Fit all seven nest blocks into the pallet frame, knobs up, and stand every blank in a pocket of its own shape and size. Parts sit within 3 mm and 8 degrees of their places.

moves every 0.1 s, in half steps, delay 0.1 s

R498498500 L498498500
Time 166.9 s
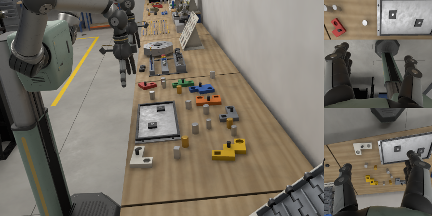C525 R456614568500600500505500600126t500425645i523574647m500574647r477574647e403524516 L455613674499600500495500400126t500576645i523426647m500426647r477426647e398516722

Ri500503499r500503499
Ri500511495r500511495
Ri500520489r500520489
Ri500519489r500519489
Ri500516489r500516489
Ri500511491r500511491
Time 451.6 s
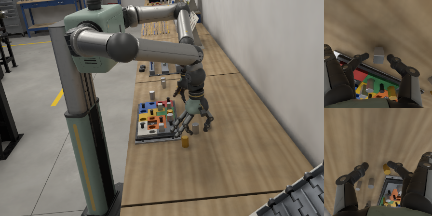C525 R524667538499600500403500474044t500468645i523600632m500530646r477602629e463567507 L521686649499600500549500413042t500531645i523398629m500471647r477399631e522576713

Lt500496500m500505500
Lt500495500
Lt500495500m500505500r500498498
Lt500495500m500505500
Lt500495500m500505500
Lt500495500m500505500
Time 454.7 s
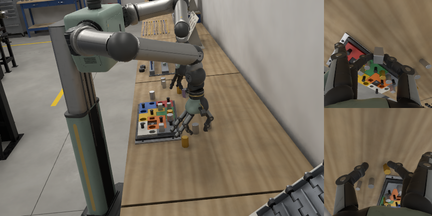C525 R524667538499600500403500474044t500468645i523600632m500530646r477602629e464567507 L516665646500600499569500428018t500520645i523416643m500484646r477414642e522565712

L451496470500476500500e506478451
L451498472500476502500e506492455
L451498472500476502500
L451496470500476500500
L451496468500476500500
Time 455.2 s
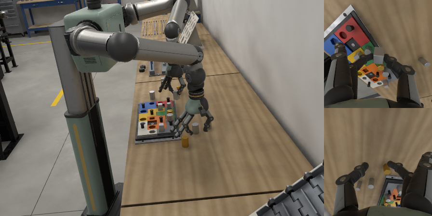C525 R524667538499600500403500474044t500468645i523600632m500530646r477602629e464567507 L504665638499600500584500446018t500520645i523416643m500484646r477414642e524562700

L449498466500476500500e501498446
L449498466500478500500e497482438
L449496468500478500500e495484438
L451494470498476500500e495496446
L451498472498476500500
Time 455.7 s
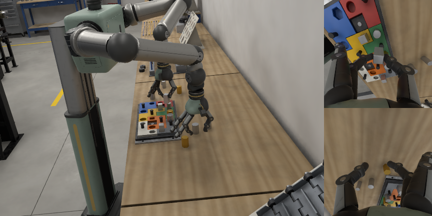C525 R524667538500600500403500474044t500468645i523600632m500530646r477602629e464567507 L490664628500600500594500465018t500520645i523416643m500484646r477414642e523560683

L451500472500476500500
L451500470500476500500
L451500468500476500500
L451504470500476500500e485502443
L460516475500478500500e483494447
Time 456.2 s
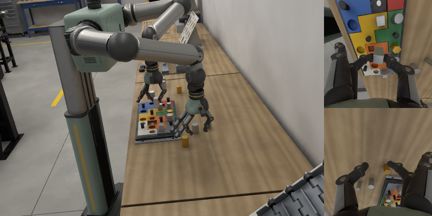C525 R524667538499600500403500474044t500468645i523600632m500530646r477602629e464567507 L478665619500600500599500488018t500520645i523416643m500484646r477414642e520563667

L475532484500480500500e486506459
L486538495498484500500
L494534503498490500500
L498528504
L496522504
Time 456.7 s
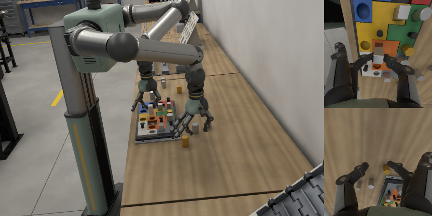C525 R524667538499600500403500474044t500468645i523600632m500530646r477602629e464567507 L473673616500600500600500503018t500520645i523416643m500484646r477414642e519567661

L496516502500500500500
L498510502
hold
hold
hold
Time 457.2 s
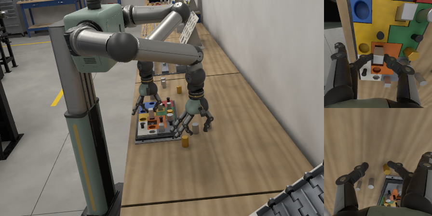C525 R524667538500600500403500474044t500468645i523600632m500530646r477602629e464567507 L473677616500600500600500503018t500520645i523416643m500484646r477414642e519569661

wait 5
L498500504
L498502504
L498504504500498500500
L498504504
L498506504
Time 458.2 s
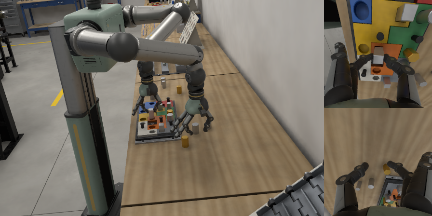C525 R524667538500600500403500474044t500468645i523600632m500530646r477602629e464567507 L473678617500600500600500503018t500520645i523416643m500484646r477414642e519570661

L498508504
L498510502
L498510502
L498510502
L498508502
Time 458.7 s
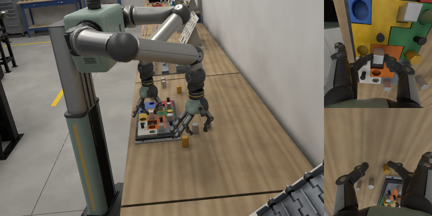C525 R524667538500600500403500474044t500468645i523600632m500530646r477602629e464567507 L473681617500600500600500503018t500520645i523416643m500484646r477414642e519572660

L498508504
L498508504
L498506502
L498498502
hold
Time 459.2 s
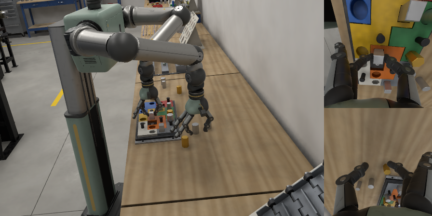C525 R524667538500600500403500474044t500468645i523600632m500530646r477602629e464567507 L473682617500600500600500503018t500520645i523416643m500484646r477414642e519573660

hold
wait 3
Lt500484494i500495497m500522491
Lt500493498i500498499m500510497
Lt500501500i500501500m500501500
Li500502501m500500499
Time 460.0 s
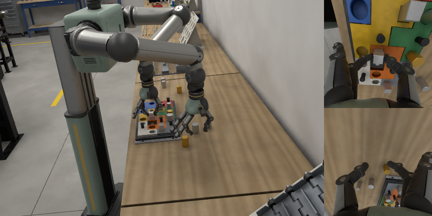C525 R524667538500600500403500474044t500468645i523600632m500530646r477602629e464567507 L473682617500600500600500503019t500520645i523415642m500483647r477414642e519573660

Lt500501500m500500499
Lm500499500
Lt500502500i500496498m500497500r500497498
Lt500506500i500493496m500493500r500494496
Lt500511500i500489493m500490500r500491493
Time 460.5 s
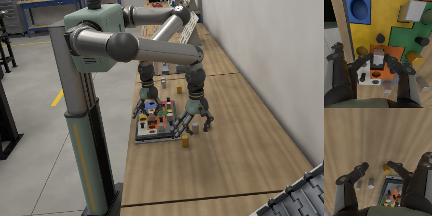C525 R524667538500600500403500474044t500468645i523600632m500530646r477602629e464567507 L473682617500600500600500503027t500524645i523413641m500479647r477412640e519573660

Li500493495m500490500r500490493
Lt500506500i500490492r500490492
Lt500502500i500491493r500493494
Li500493494r500496497
Lr500497498
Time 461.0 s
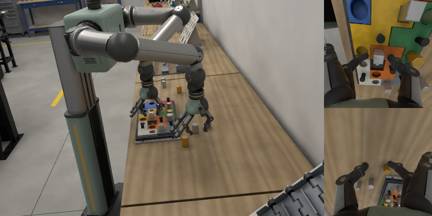C525 R524667538500600500403500474044t500468645i523600632m500530646r477602629e464567507 L473682617500600500600500503045t500532645i523399631m500470647r477402633e519573660

Li500498498r500496496
L498496502i500497497
L498490502r500497497
L498480502r500498498
L500470504i500496496
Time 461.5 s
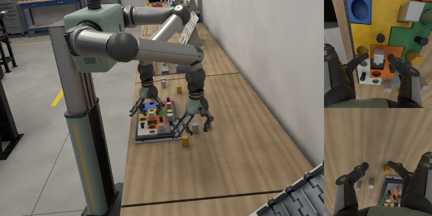C525 R524667538499600500403500474044t500468645i523600632m500530646r477602629e464567507 L473680617500600500600500503045t500532645i523400632m500470647r477401632e519572661

L500458504
L502450502i500497498
L517450513500502500500r500497498
L537458527500506500500
L554476541500508500500r500496496
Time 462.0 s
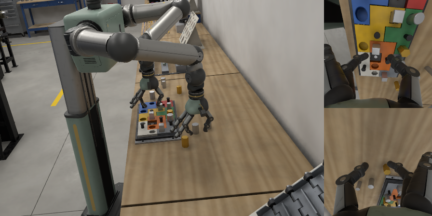C525 R524667538500600500403500474044t500468645i523600632m500530646r477602629e464567507 L477668619500600500600500501045t500532645i523398630m500469647r477400632e520563668

L565492550500510500500r500497497
L571502556500512500500
L571504556500512500500e510488587
L571502554500512500500e503486582
L573500554500512500500
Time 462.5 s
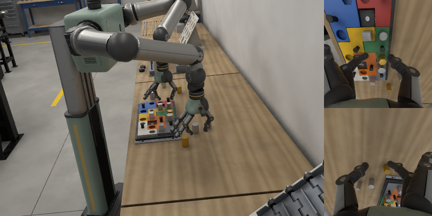C525 R524667538500600500403500474044t500468645i523600632m500530646r477602629e464567507 L496668633500600500600500491045t500532645i523398629m500469647r477398629e523559691

L573500556500512500500
L571498556500512498500
L571496554500510498500
L571496554500510500500
L573496554500512500500e487490553
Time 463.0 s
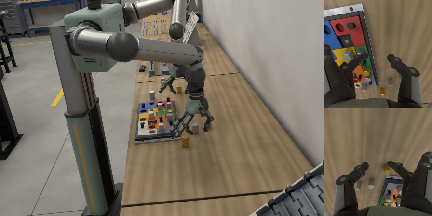C525 R524667538500600500403500474044t500468645i523600632m500530646r477602629e464567507 L516667648499600499598500480045t500532645i523398629m500469647r477398629e521557712

L573498554500512498500e486490543
L571496550500512498500
L569496550500512500500
L569496552500512500500
L569498554500512498500
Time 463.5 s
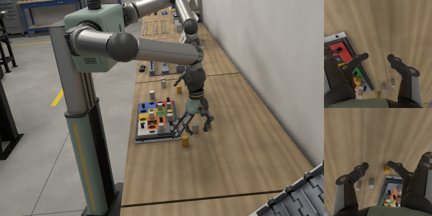C525 R524667538500600500403500474044t500468645i523600632m500530646r477602629e464567507 L536667662499600499595500469045t500532645i523398629m500469647r477398629e517556723

L571500554500512498500e494518527
L573502552500512500500e498520518
L571502552502512500500
L564498547502512498500
L556496539500512498500e500518504
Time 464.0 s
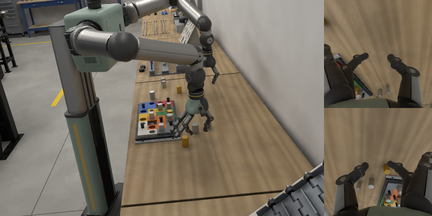C525 R524667538499600500403500474044t500468645i523600632m500530646r477602629e464567507 L556667676499600499591500458045t500532645i523398629m500469647r477398629e516558727

L547496534500512498500e502522502
L537498529500510500500
L526496522500510500500
L516500517500508498500
L509498509500504498500
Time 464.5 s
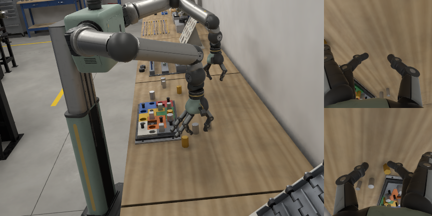C525 R524667538500600500403500474044t500468645i523600632m500530646r477602629e463567507 L565667683500600499586500449045t500532645i523398629m500469647r477398629e516561728

hold
hold
L498498500
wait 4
L496498500
hold
hold
hold
B495497506
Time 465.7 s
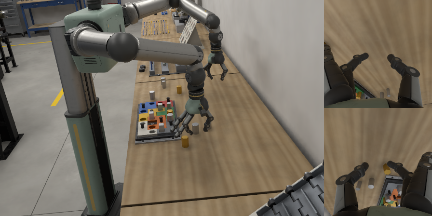C525 R524667538499600500403500474044t500468645i523600632m500530646r477602629e463567507 L566667683500600499586500449045t500532645i523398629m500469647r477398629e516561728

B483490518
B470483532
B460476543
B454472550
B452471552
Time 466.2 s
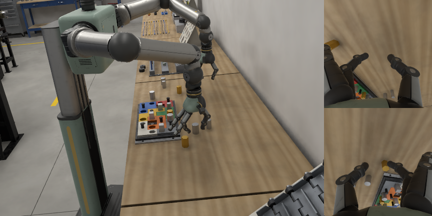C525 R519667546499600500407499464044t500468645i523600632m500530646r477602629e461567508 L545667695500600499591500458045t500532645i523398629m500469647r477398629e485560735

B455472550
B463477541
B473484530
B486491517
hold
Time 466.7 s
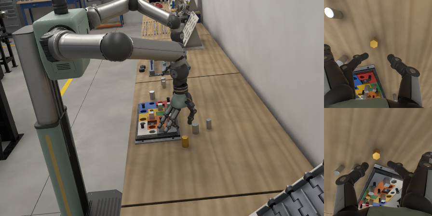C525 R510667555500600500413500450044t500468645i523600632m500530646r477602629e460568510 L513666706500600499596499472045t500532645i523398629m500469647r477398629e453561736

hold
hold
hold
hold
hold
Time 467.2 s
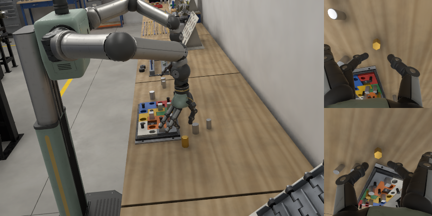C525 R511667556499600500413499450044t500468645i523600632m500530646r477602629e460567509 L513667707500600499596500473045t500532645i523398629m500469647r477398629e453561737

hold
hold
hold
hold
L496504504500498500500
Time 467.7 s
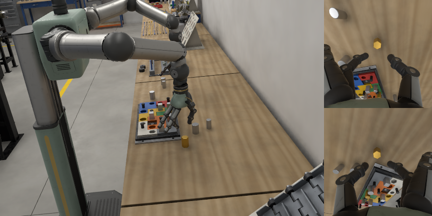C525 R510667556499600500413499450044t500468645i523600632m500530646r477602629e460567509 L513667706500600499596500473045t500532645i523398629m500469647r477398629e453561736

L497512508500494500500
L497528506e508526495
L498542502e510542495
L498552500e511544493
L498552500
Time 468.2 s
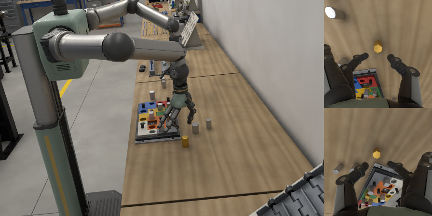C525 R510667555499600500413500450044t500468645i523600632m500530646r477602629e460567509 L513675708500600499597500475045t500532645i523398629m500469647r477398629e454568737

L498544500
L496534498
L498522498
L496514498
L496506502
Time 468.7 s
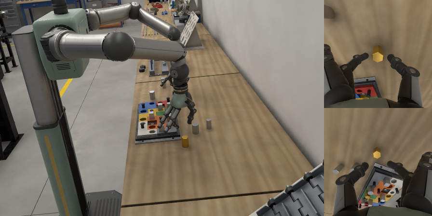C525 R510667556499600500413500450044t500468645i523600632m500530646r477602629e460567509 L513685707500600499597500475045t500532645i523398629m500469647r477398629e455573735

L496502502
hold
hold
Lt500498500m500502500
Lt500494500m500505500
hold
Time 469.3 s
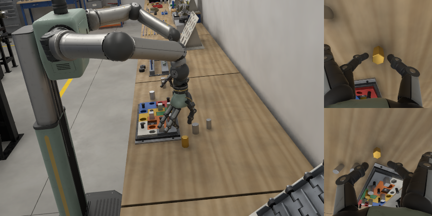C525 R510667556499600500413500450044t500468645i523600632m500530646r477602629e460567509 L512686708500600499597500475042t500530645i523398629m500471647r477398629e455573735

Lt500494500m500505500
Lt500494500m500505500
Lt500494500m500505500
Lt500494500m500505500
Lt500494500m500505500
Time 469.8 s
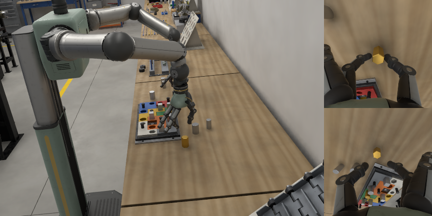C525 R510667556499600500413500450044t500468645i523600632m500530646r477602629e460567509 L513686708500600499597500475026t500522645i523398629m500479647r477398629e455573735

Lt500500499m500505500
Lt500495498m500506498
Lt500488496i500505504m500516494r500504504
Lt500481493i500506505m500525489r500506505
Lt500480492i500506505m500527487r500506505
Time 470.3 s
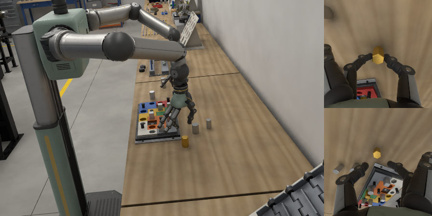C525 R510667556499600500413500450044t500468645i523600632m500530646r477602629e460567509 L513686708500600499597500475021t500520645i523401632m500481646r477400632e455573735

L498498500t500480492i500506505m500528487r500506505
Li500506505r500506505
Li500507505r500507505
Li500507504
hold
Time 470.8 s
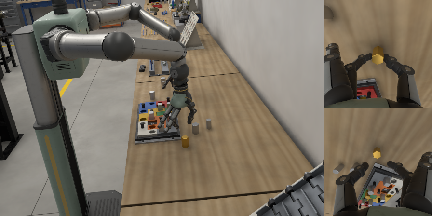C525 R510667556499600500413500450044t500468645i523600632m500530646r477602629e460567509 L513686708500600499597500475021t500520645i523411640m500481646r477410639e455573735

L496494500i500506503r500504502
L496488500i500507504r500505503
L498476498
L496466496i500506503r500505503
L489454489500502500500
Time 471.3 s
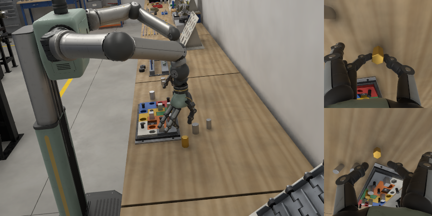C525 R510667556499600500413500450044t500468645i523600632m500530646r477602629e460567509 L512682708500600499597500475021t500520645i523420644m500481646r477416643e454571736

L480448480500504500500
L469456467502506500500
L460468455500508500500
L456476452500508502500
L456480452500508502500
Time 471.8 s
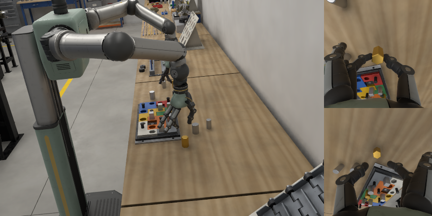C525 R510667556499600500413500450044t500468645i523600632m500530646r477602629e460567509 L504672698500600500595500470021t500520645i523422645m500481646r477418644e452566739

L453480448500508500500
L453482446500508500500e505488492
L451484446500508500500e509488487
L449486448500508500500e509492487
L451488450500508500500
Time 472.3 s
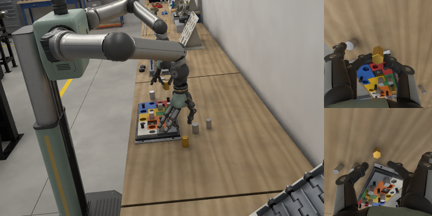C525 R510667556499600500413500450044t500468645i523600632m500530646r477602629e460567509 L492668684500600500593499462021t500520645i523422645m500481646r477418644e453563737

L450494452500508502500
L447496450500508502500
L445498447498508500500
L447500444498508500500
L451504446500508500500
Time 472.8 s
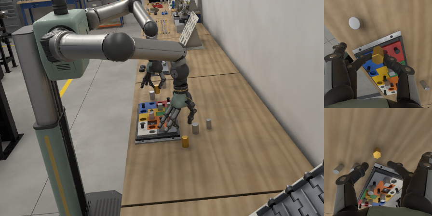C525 R510667556499600500413500450044t500468645i523600632m500530646r477602629e460567509 L478668670500600500590500456021t500520645i523422645m500481646r477418644e457564732

L460518457500506502500
L473530472500506502500
L487532487e513518485
L494530499e507516491
L496520502e504512496
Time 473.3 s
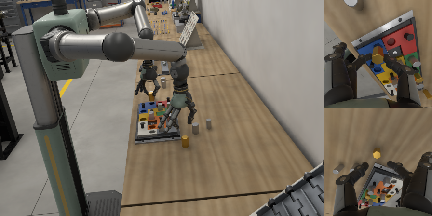C525 R510667555499600500413500450044t500468645i523600632m500530646r477602629e460567509 L472675663499600500588501452021t500520645i523422645m500481646r477418644e461568726

L496512500
hold
L498498500500500498500
hold
hold
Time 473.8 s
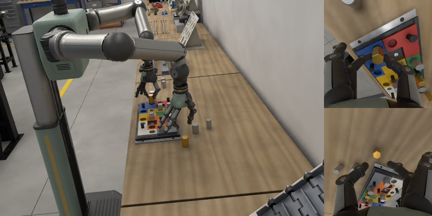C525 R510667555499600500413500450044t500468645i523600632m500530646r477602629e460567509 L472677662500600500588500452021t500520645i523422645m500481646r477418644e462569726

hold
L500498502500500502500
hold
L500500500500498502500
L498502500
L498504502
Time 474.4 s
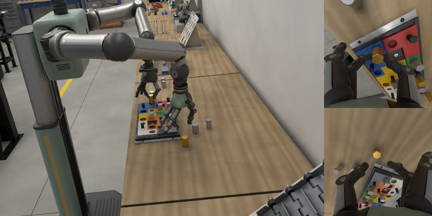C525 R510667555499600500413500450044t500468645i523600632m500530646r477602629e460567509 L472678663498600500588502452021t500520645i523422645m500481646r477418644e462570725

L496506502
L496508500
L496508500
L496506502
L498504502
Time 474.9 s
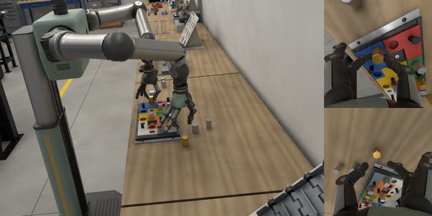C525 R510667555499600500413500450044t500468645i523600632m500530646r477602629e460567509 L472680663498600500588502452021t500520645i523422645m500481646r477418644e462571725

L498504502
L498506502
hold
hold
L498500502t500486495m500522491
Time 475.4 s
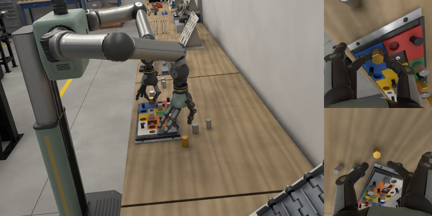C525 R510667555499600500413500450044t500468645i523600632m500530646r477602629e460567509 L472682663498600500588502452021t500519645i523422645m500481646r477418644e462572725

Lt500495499m500508498
Lt500501500m500500501
Lm500499500
hold
Lt500501499m500500499
Lt500503499m500498499
